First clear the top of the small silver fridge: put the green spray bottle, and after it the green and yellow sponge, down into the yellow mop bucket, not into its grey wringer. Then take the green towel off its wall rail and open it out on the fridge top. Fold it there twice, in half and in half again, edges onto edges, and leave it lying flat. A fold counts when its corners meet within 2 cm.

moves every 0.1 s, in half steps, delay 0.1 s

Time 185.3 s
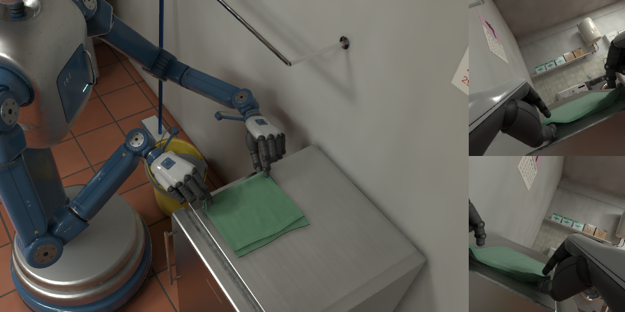C548 R491821487560571464541434437001t521550677i522582678m509562605r486557594l470556584e364840456 L537821517512565425463573557006t522453676i522414678m509438606r486443594l470445585e439820652

R497500500t500505500i500494500 Lt500496500i501505500
Rt500506500i501494500 L497500500t500496500i501505500
Rt500507499i501492499 Lt500496500i500505500
Rt500509499i501492498 Lt499496500i500505500
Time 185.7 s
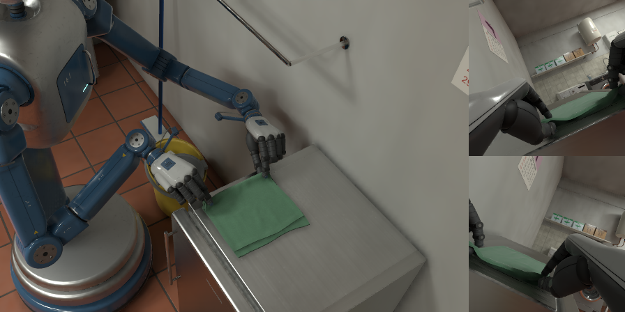C548 R491821487560571464541434437000t521553678i523578679m509562605r486557594l470556584e364840456 L537822517512565425463573557000t522449677i523420678m509438606r486443594l470445585e439820651

Rt501511497i502489497r500500499 Lt499495500i500506500
Rt502523493i504479493m500500496r500500496l500500497 Lt500494500i501507499
Rt503533487i506468487l501500496 Lt500493499i501509498
Rt502535487i505467486m500500495r500500496l501501496 Lt500494498
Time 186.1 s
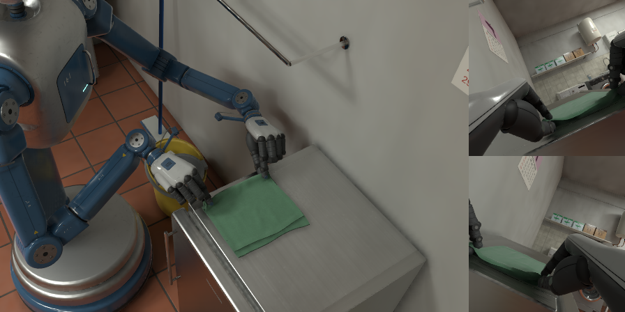C548 R491821487560571464541434437000t522554678i524576679m509562604r486557592l470556583e364840456 L537822517512565425463573557000t521447678i523422680m509438606r486443594l470445585e439820651

Rm500500495r500500496l501501496 Lt501483495i503519494m500500497r500500497l500499498
Rr500501496 Lt503473490i505528489m500501495r500500496l501500496
Rm500500496r500501496l500501497 Lt503467487i506533486r500500496l501499496
Rm500500496r500501496l500501497 Lm500500495r500500496l501499496
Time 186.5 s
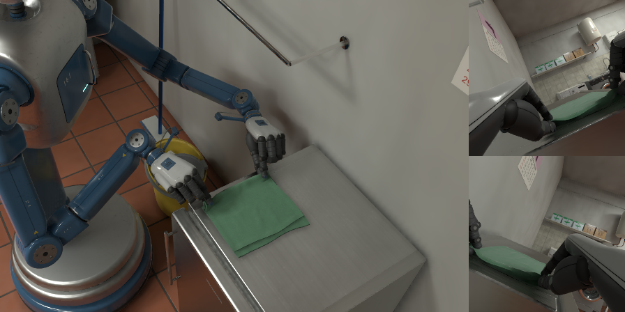C548 R491821487560571464541434437000t522555678i524576679m509562597r486557587l470557578e364840456 L537822517512565425463573557000t521447678i523424679m509439603r486443591l470444583e439820651

Rm500500496r500501496l500501497 Lm500500495r500500496l501499496
Rm500500496r500501496l500501497 Lr500499496
Rm500501496l500501497 Lm500500496r500499496l500499497
Rr499502498l500501498 Lm500500496r500499496l500499497
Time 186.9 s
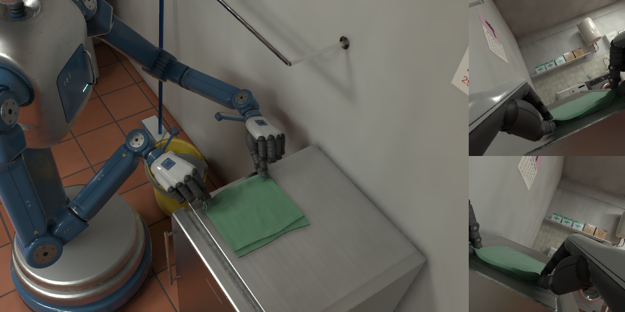C548 R491821487560571464541434437000t522555678i524576679m509562592r486559582l469558574e364840456 L537822517512565425463573557000t521446678i524424679m509439597r486443586l470443578e439820651

Rm500501498r499502498 Lm500500496r500499496l500499497
Rm500501499 Lm500499496r499499497l500499497
Rr500501499 Lr499499497
Lm500498498r499498498l500499498
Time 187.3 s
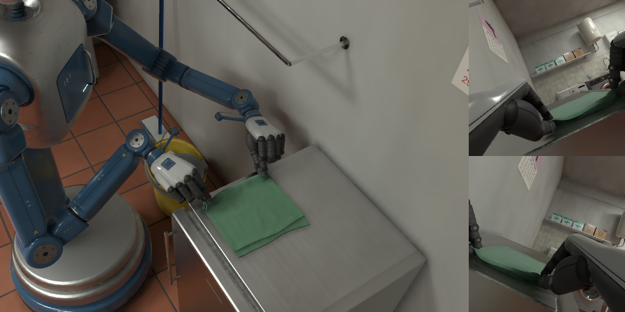C548 R491821487560571464541434437000t522555678i524576679m509564589r486560580l469559572e364840456 L537822517512565425463573557000t521446678i524424679m509439592r486442582l470442574e439820651

Lm500498498
Lr500498499
hold
hold
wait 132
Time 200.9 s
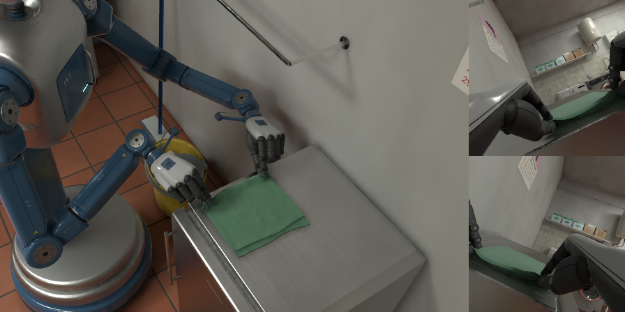C548 R491821487560571464541434437000t521555678i524576679m509564589r486561580l469559572e364840456 L537822517512565425463573557000t521446678i524424679m509436589r486439579l469441572e439820651

hold
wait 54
R497496500 L497494500
R497478502 L498476501
R496456505 L497454502
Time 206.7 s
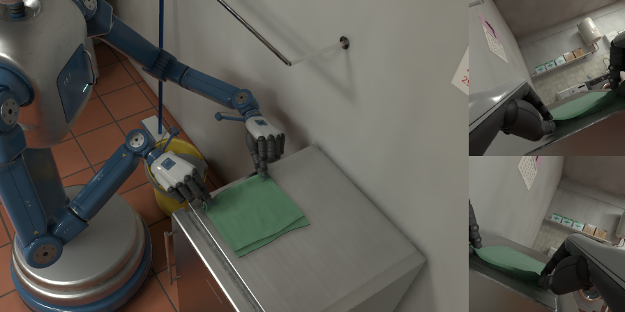C548 R491821487560571464541434437000t521555678i524576679m509564589r486561580l469559572e364840456 L537821517512565425463573557000t521446678i524424679m509436589r486439579l469441572e439820651

R496440508499500498500e532500514 L493438507
R492436513496502498500e538498515 L488432511500498497500
R488424521491502494500e542500524 L485420516500494493500
R483414527489504491500e546500533 L479410522499492491500e511464549
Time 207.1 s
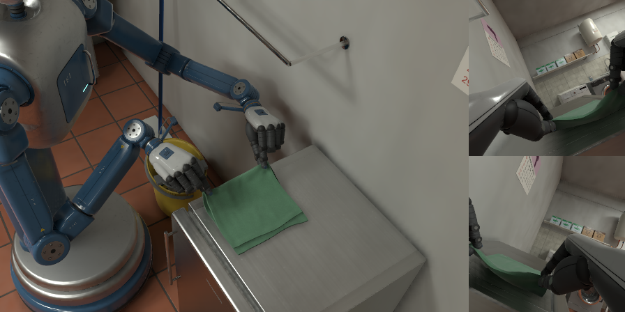C548 R490809489561570463540433438000t521555678i524576679m509564589r486561580l469559572e369841459 L536809519514565425463574557000t521446678i524424679m509436589r486439579l469441572e442816656

R479408532486506491500e550498538 L477406529499492491500
R477406534485508489500e553494539 L475402530499492491500
R477406534485506489500e554494540 L477402529499492491500
R479408532485506489500e555492539 L475402528499490488500
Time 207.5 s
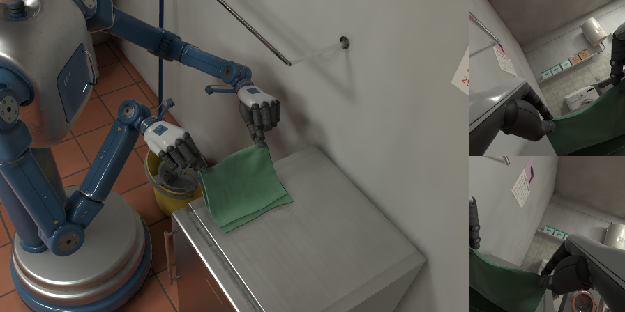C548 R486790496564561454532424443000t521555678i524576679m509564589r486561580l469559572e378840466 L532790525523563426464576554000t521446678i524424679m509436589r486439579l469441572e443808667

R479408530485506489500e557490538 L474404526499492488500
R479412530485506489500e554486537 L476408525499492491500
R483428524487506492500e545490532 L480424520500494493500
R487448517490504493500e534490523 L485444513501494494500
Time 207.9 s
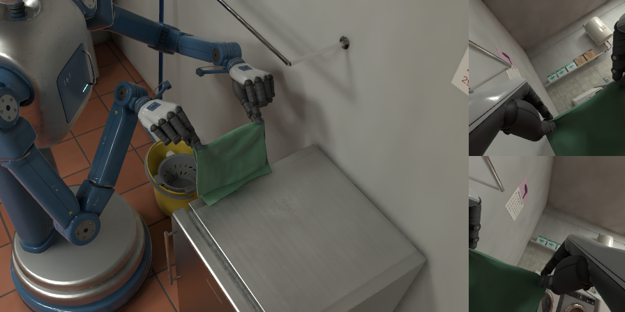C548 R482772502566552445524417450000t521555678i524576679m509564589r486561580l469559572e389838475 L528771531532561427466579551000t521446678i524424679m509436589r486439579l469441572e442804673

R493472507e517494507 L490470507
L496488501499500498500
hold
hold
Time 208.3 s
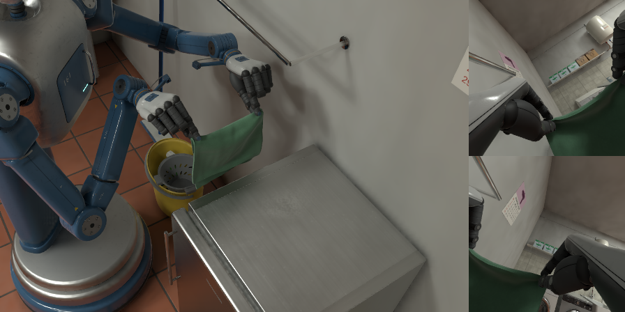C548 R481766504566549443522415453000t521555678i524576679m509564589r486561580l469559572e394837478 L527766533534560428467580551000t521446678i524424679m509436589r486439579l469441572e442804673

hold
L496498498
L495498496
hold
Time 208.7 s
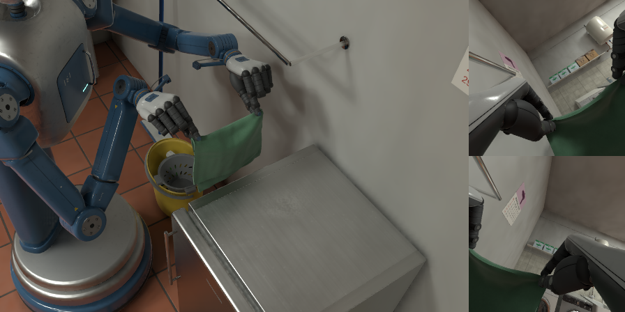C548 R481767504566548443522414453000t521555678i524576679m509564589r486561580l469559572e393837478 L527766533534560428467580551000t521446678i524424679m509436589r486439579l469441572e442804673

hold
hold
hold
hold
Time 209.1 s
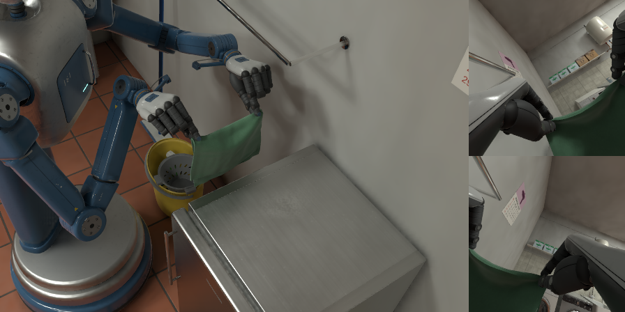C548 R481767504566548443522414453000t521555678i524576679m509564589r486561580l469559572e393837477 L527766533534560428467580551000t521446678i524424679m509436589r486439579l469441572e442804673

hold
hold
hold
hold
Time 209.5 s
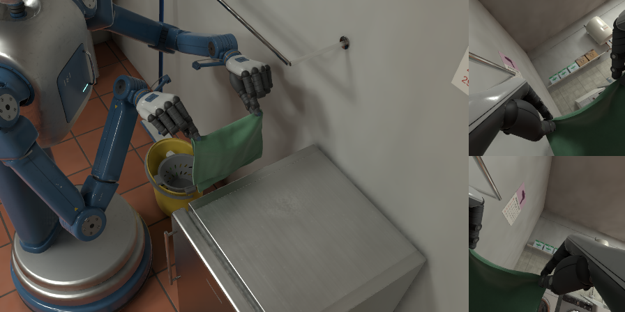C548 R481767504566548443522414453000t521555678i524576679m509564589r486561580l469559572e393837477 L527766533534560428467580551000t521446678i524424679m509436589r486439579l469441572e442804673

hold
hold
hold
hold
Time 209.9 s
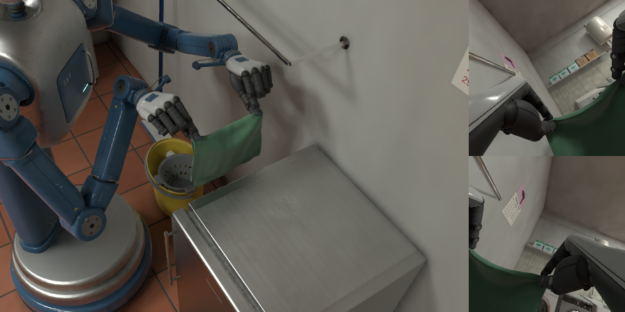C548 R481767504566548443522414453000t521555678i524576679m509564589r486561580l469559572e393837477 L527766533534560428467580551000t521446678i524424679m509436589r486439579l469441572e442804673

hold
hold
hold
hold
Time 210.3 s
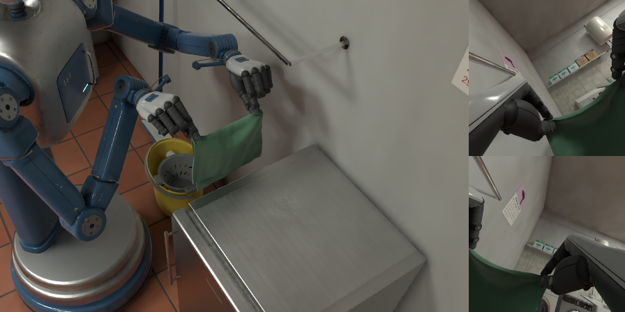C548 R481767504566548443522415453000t521555678i524576679m509564589r486561580l469559572e393837477 L527766533534560428467580551000t521446678i524424679m509436589r486439579l469441572e442804673

R496522501 L494522499
R494546502 L496546501
R493566500t503533487e461512469 L496568501
R496570495499496498500e458508456 L499570496500500500500
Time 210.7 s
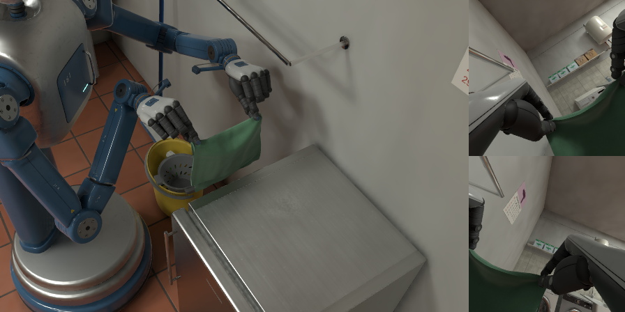C548 R481773504566548443522414453000t521555678i524576679m509564589r486561580l469559572e390838476 L527773533534560428467580551000t521446678i524424679m509436589r486439579l469441572e440805674

R506570478502486496500e451504422 L509572479504502502500
R517566456504478495500e444494388 L522564459507504503500
R528560436505470494500e442480362 L533556444511506505500e543506450
R532556428508468494500e443468356 L538552436516506508500
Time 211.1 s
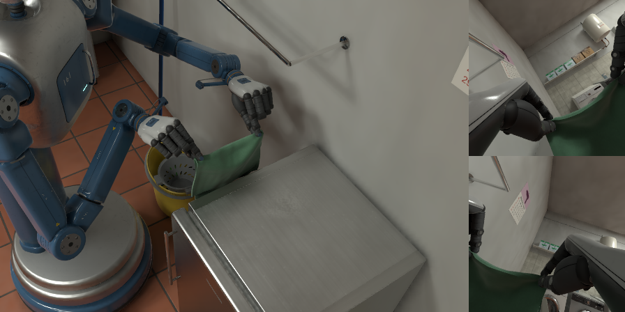C548 R484787499573546451524414455000t521555678i524576679m509564589r486561580l469559572e380839461 L530787528532562429467578553000t521446678i524424679m509436589r486439579l469441572e439807673

R533550429517474500500e453466381 L538546436521506512500
R534544434524482510500e470470418 L537540439526504518500
R534536441527490517500e487480455 L536536447528504522500
R530532446531498522500e501490477 L532532452530502525500
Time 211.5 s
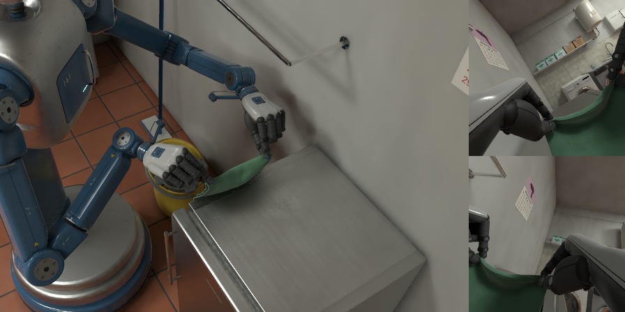C548 R491797487579551467532419451000t521555678i524576679m509564589r486561580l469559572e370833437 L537797517523573436463568564000t521446678i524424679m509436589r486439579l469441572e451806660

R530528449532502524500 L532530455530502525500
R528528450532502524500 L530530453530502525500
R530530449530502525500 L530530453532502524500
R530530449532502527500 L529530452532500524500
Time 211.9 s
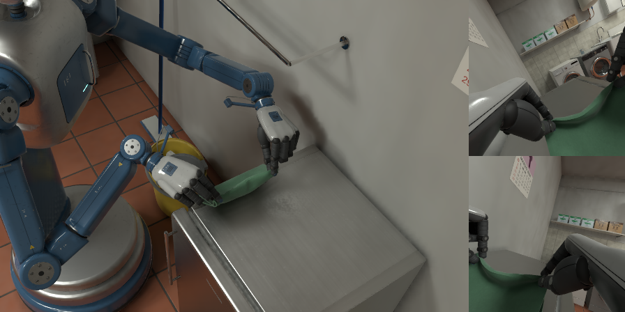C548 R498806476569571483545441433000t521555678i524576679m509564589r486561580l469559572e370831434 L544806507504589454454543578000t521447678i524425679m509436589r486439579l469441572e465800645

R531530448532502527500e523490488 L531530451532500524500
R530530449530500525500e524488485 L530532453529502523500
R529526452525500521500e521490488 L528528457526502518500
R525524460521502515500e517492493 L524528461519502513500
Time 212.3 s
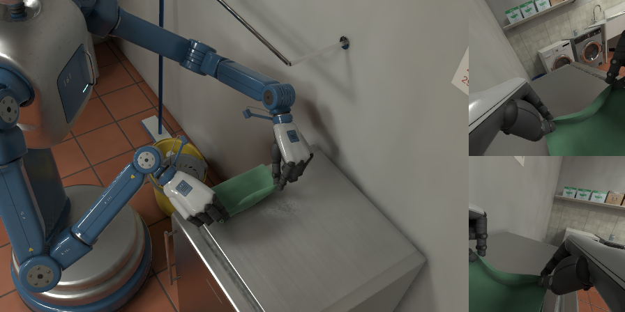C548 R505814466555584500553465423000t521554678i524575679m509564589r486561580l469559572e374829431 L549814498487596474450516585000t521447678i524425679m509436589r486439579l469441572e477790627

R521520465511502509500e510492490 L520522466512500506500
R518520470505500504500 L516520471
R517518473 L516518474502498499500
R514516478 L514516478
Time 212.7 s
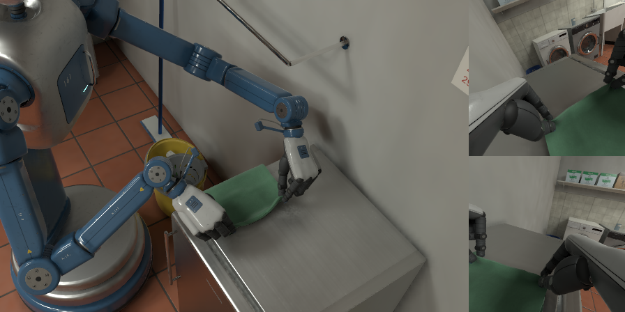C548 R509820459550587507555475420000t521554678i524575679m509564589r486561580l469559572e375828429 L553820491481596481450507587000t521447678i524425679m509436589r486439579l469441572e482785613

R508510484 L508510487
L502502496
hold
hold
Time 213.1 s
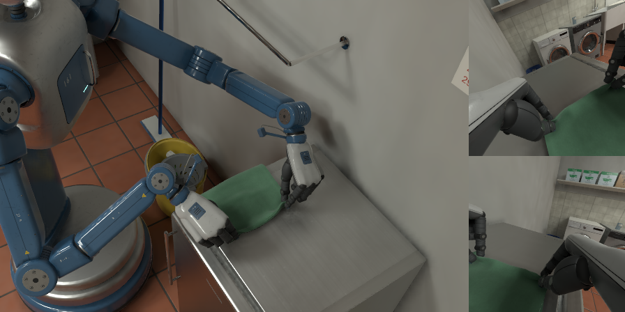C548 R511822456550586507555475420000t521554678i524575679m509564589r486561580l469559572e374827428 L555822488481596481450507586000t521447678i524425679m509436589r486439579l469441572e483784609

hold
hold
R500498503 L500498503
R499498506 L502498506
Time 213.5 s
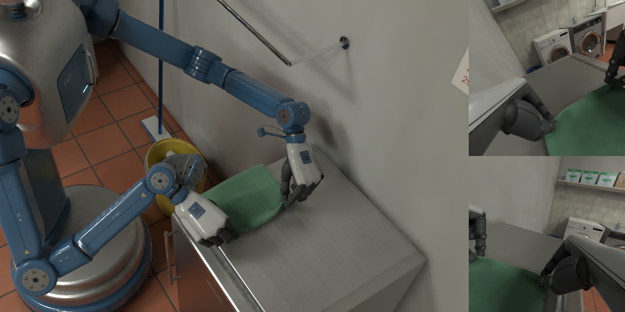C548 R511822456550586506555474420000t521554678i524575679m509564589r486561580l469559572e373827428 L555822488482596481450507586000t521447678i524425679m509436589r486439579l469441572e482785609

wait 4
L497498502
hold
R500496500 L500498500
R503496493 L504498495
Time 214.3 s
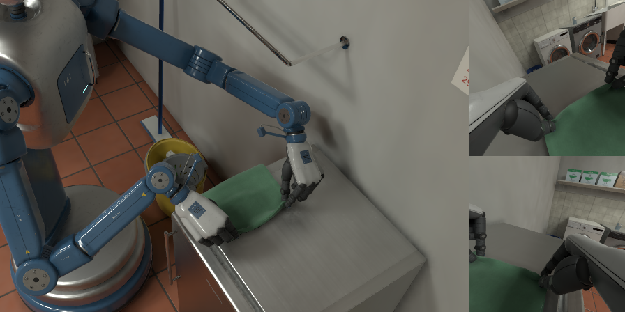C548 R511822457550586506555474420000t521554678i524575679m509564589r486561580l469559572e374827428 L556822489482596481450507586000t521447678i524425679m509436589r486439579l469441572e482785610

R506498488 L505496489
R508498487 L505496486
R507498490 L506498488
R504498492 L504498492
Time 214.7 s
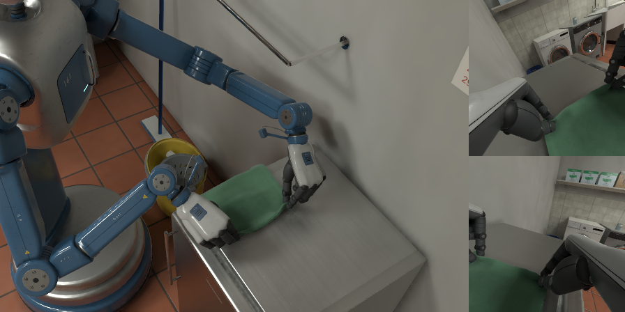C548 R512822455550586506555474420000t521554678i524575679m509564589r486561580l469559572e374827427 L557822487481596481450507586000t521447678i524425679m509436589r486439579l469441572e483784607

R502498496 L502498496
hold
hold
L498496501
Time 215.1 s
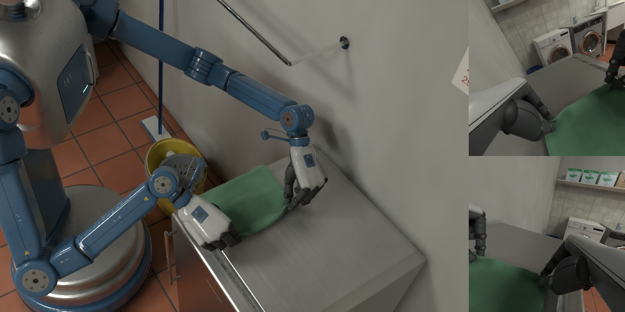C548 R513822453550586506555474420000t521554678i524575679m509564589r486561580l469559572e374827427 L558822485482596481450507586000t521447678i524425679m509436589r486439579l469441572e483783605

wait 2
R498494501 L500496503
R498492501t503525490i504476490m500499503r500500502l501499502 L500494503t503476491i504522491m500501503r500500502l501501502
R498492501t501503496i499501499m500498509r500498506l501499504 L500492503t501496496i500498499m500502509r500502506l501502507
R500492503t499485498i496518499m500499510r500497512l500499507 L497492502t499515499i496482499m500500511r500503511l500501507
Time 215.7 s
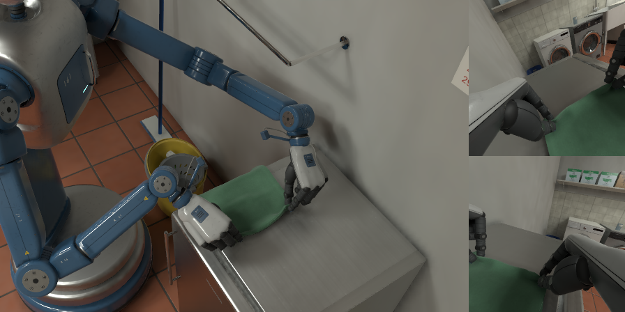C548 R513821453550586506555474420000t523554678i527575679m509564590r486561580l469559573e374826427 L558821485482596481450507586000t522447678i525425679m509436589r486439580l469441572e483783605

R500492503t498482499i492522499m500500509l501497509 L497490502t498518499i495478500m500501513r500502506l501502509
R498492501t500480500i495521498m500500508r500499506l501498507 Lt499519501i496479499r500500503
R498492501t500492500i498509499m500500503r500500503l501498504 L500492503t500507500i499492499r500500503l501502504
R498490501t500502500i499498500m500500503l500500502 L498490501t500497500i499503499
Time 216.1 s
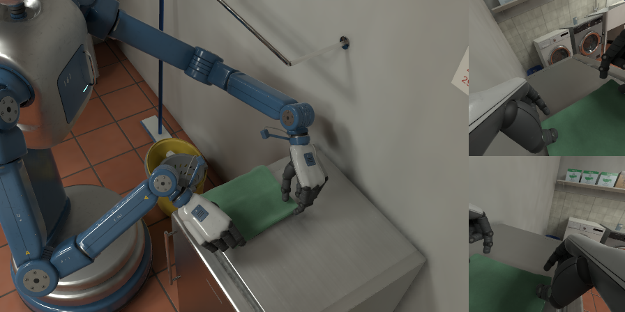C548 R513820453550586506555474420024t521535676i521598677m509562603r486557592l470556583e375826427 L558820485482597481450507586024t521465676i521402678m509438605r486442589l470444583e484782605

R498484504t500501500i500499501r500500501 L497484502t500498500i500502500r500500503l500500501
R496476505t500498500i500501500e519494496 L496474505t500502500i500498500r500500502
R493456510t500497500e529490496 L494456512499500498500
R488442518497500500500e536490501 L488440518496502498500i500498500r500501501
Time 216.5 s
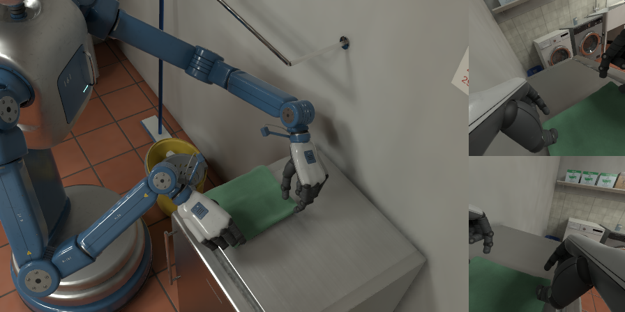C548 R513817454550586506554474420024t521535676i522598678m509562605r486557594l469556584e376826427 L558817486482597481450507586023t521465676i522402678m509438605r486442593l470444584e484782605

R474446543489500495500t500496500i500504500e527500513 L475446540485504493500t501504500i500496500
R459466566483500493500t500493500i500507500e514510522 L462466567474504492500t501507500i500493500
R450484585477498492500t500492500i500507500e501518529 L452488584467504489500t500507500i499493500
R448490589476498490500e496518532 L450494588465506489500t500505500i500495500
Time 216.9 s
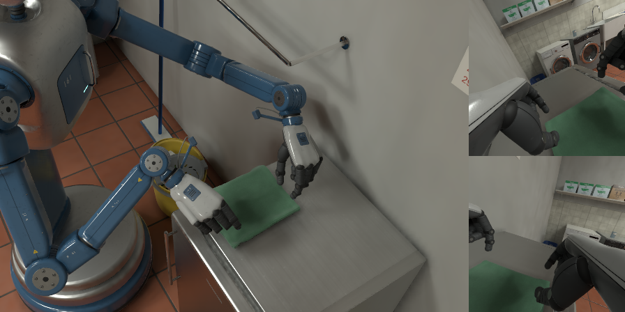C548 R509808460553585501553468422030t521531676i522602678m509562605r486557594l469556584e380826428 L554808492486595473452517586030t522469676i522398678m509438605r486443594l470444584e482785618

R448496589476498490500e496518535 L449500586463508490500
R448500585477500489500e497520537 L450502585463508490500
R449500583477500489500e498520538 L451502582464508491500
R449500586477498489500e499520540 L450502581464508491500
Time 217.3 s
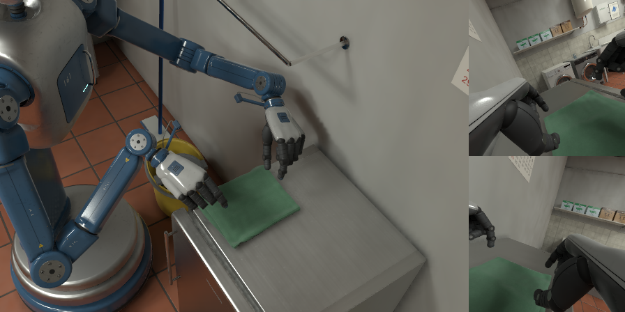C548 R497806479560579486550449430038t521526676i522607678m509562605r486557594l469556584e379830435 L543806510495585448459546579037t521474676i522393678m509438605r486443594l470444584e467800641

R450502585476498490500e498518541 L450506581463506490500
R451512582476498490500e478528555 L450514578463502487500
R455528572476500488500e455534560 L456530569468496483500
R460544561475502486500e451528545 L459546556472490481500
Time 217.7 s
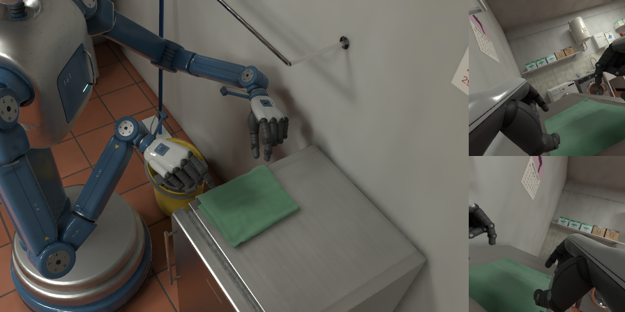C548 R488807495566570473546434440038t521526676i522607678m509562605r486557594l469556584e377834444 L534807525502570429467568566037t521474676i522393678m509438605r486443594l470444584e447812655

R471560545477502485500e461514518 L465562540478484479500
R481568531481502487500e470504502 L472570525483480480500
R489570515486502491500e476502495 L482570513488482484500
R494562505490502493500e483500493 L491562501492486489500
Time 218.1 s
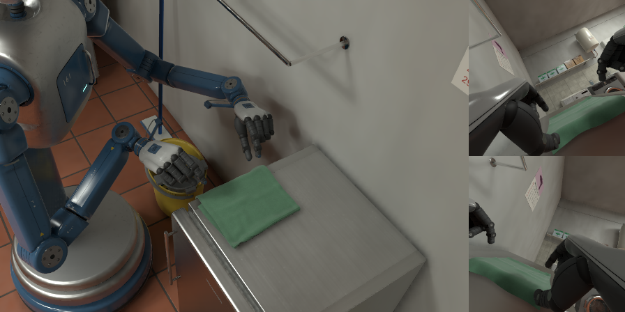C548 R483818503572558461537421451038t521526676i522607678m509562605r486557594l469556584e369838450 L529818533521557421471581551037t521474676i522393678m509438605r486443594l470444584e422827656

R501552494e490498490 L500552493
R506540488 L505542486
R506522491 L505524489500500500500
hold
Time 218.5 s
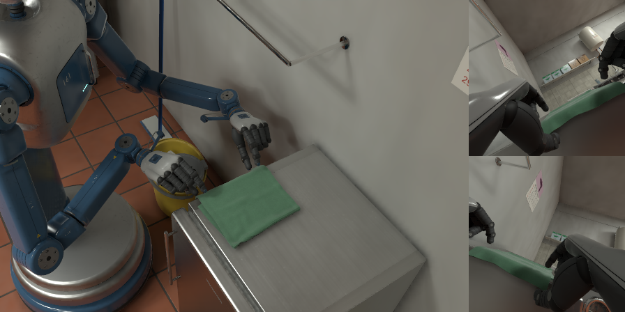C548 R483827502573555459535419453038t521526676i522607678m509562605r486557594l469556584e366838448 L529827532527554420472584547037t521474676i522393678m509438605r486443594l470444584e413833648

hold
R494498499500500500500
L497498500
hold
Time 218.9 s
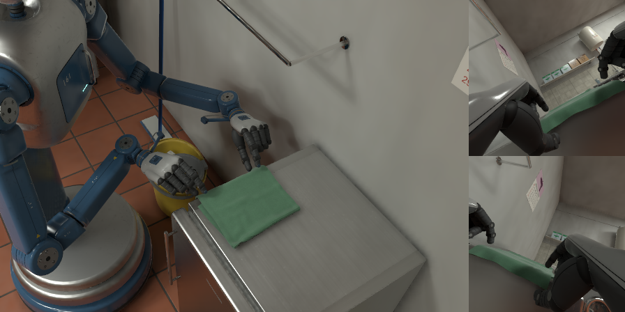C548 R484828502573555459535419453038t521526676i522607678m509562605r486557594l469556584e366838448 L529828532527554420472584547037t521474676i522393678m509438605r486443594l470444584e412834647

hold
R499498498 L499498498
R499498496
L498498497
hold
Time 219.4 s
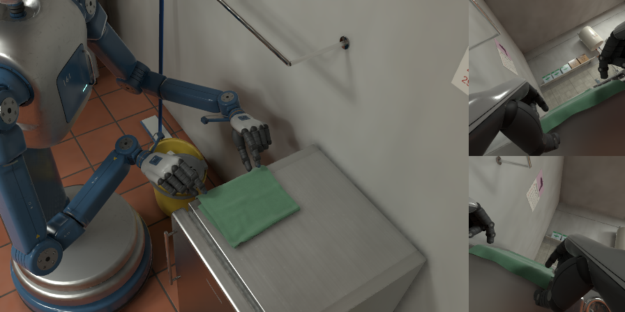C548 R484829501573555459535419453038t521526676i522607678m509562605r486557594l469556584e365838448 L530828532527554420472583547037t521474676i522393678m509438605r486443594l470444584e413834647

hold
hold
R504498492 L503498490
R510500483 L510500480
R512502476 L514500475
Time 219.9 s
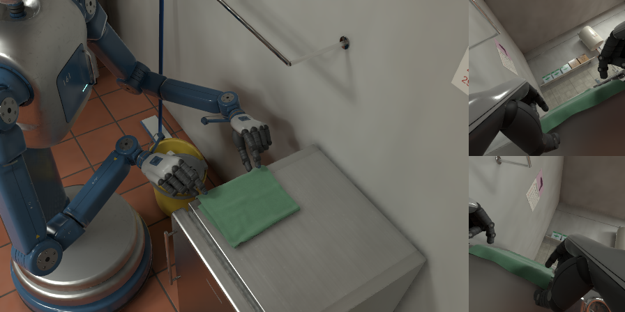C548 R484828500573555459535419453038t521526676i522607678m509562605r486557594l469556584e365837447 L530828530527554420472584547037t521474676i522393678m509438605r486443594l470444584e413834647

R511500477 L512500476
R507490485 L507490483
R503480490 L503480490
R499474496 L502472499
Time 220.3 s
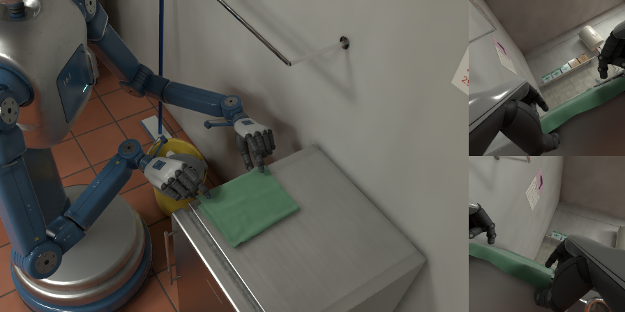C548 R487828496573555459535419453038t521526676i522607678m509562605r486557594l469556584e366836444 L533828526527554420472583547037t521474676i522393678m509438605r486443594l470444584e416834643

R499472498 L498472501
R498472501e513498498 L497472500
R499474498 L499472498
R499476498 L499474498
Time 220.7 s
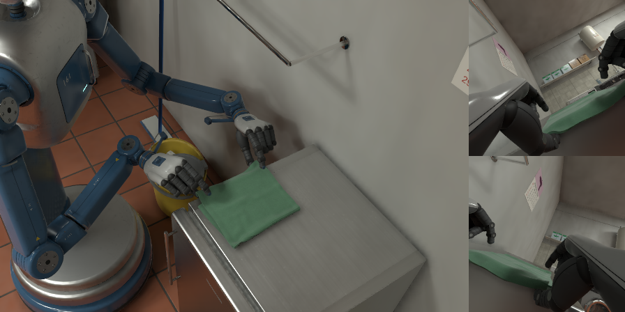C548 R487823496573555459535419453038t521526676i522607678m509562605r486557594l469556584e367836444 L533823526527554420472583547037t521474676i522393678m509438605r486443594l470444584e418833645

R499478498 L499478498
R499484498 L498484497
L499492498
hold
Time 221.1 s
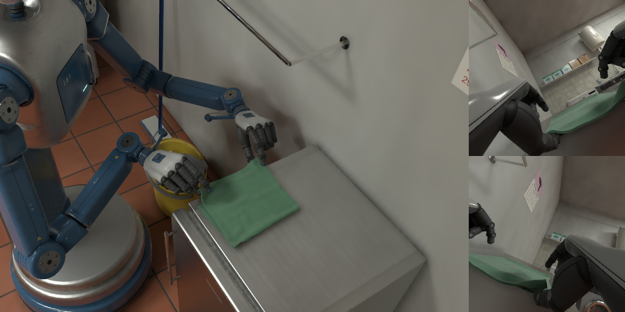C548 R487819496573555459535419453038t521526676i522607678m509562605r486557594l469556584e368836444 L533819526527554420472583547037t521474676i522393678m509438605r486443594l470444584e420832646

hold
hold
R493502507
R489506515
R492516516
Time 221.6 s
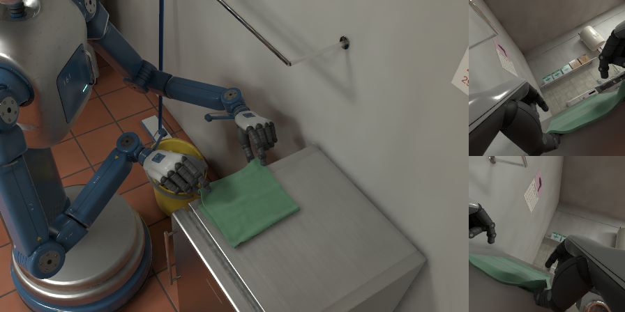C548 R487820496573555459535419453038t521526676i522607678m509562605r486557594l469556584e368836444 L533819526527554420472583547037t521474676i522393678m509438605r486443594l470444584e420832646

R499526508
R506532501
R508530497e504498495
R509526496
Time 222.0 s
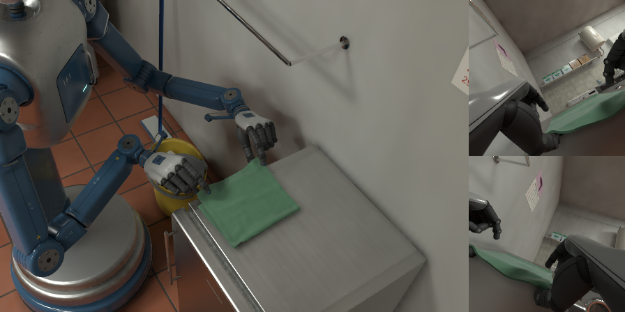C548 R487825498573555459535419453038t521526676i522607678m509562605r486557594l469556584e367837446 L533819526527554420472583547037t521474676i522393678m509438605r486443594l470444584e420832646

R508522494
R505514496
hold
hold
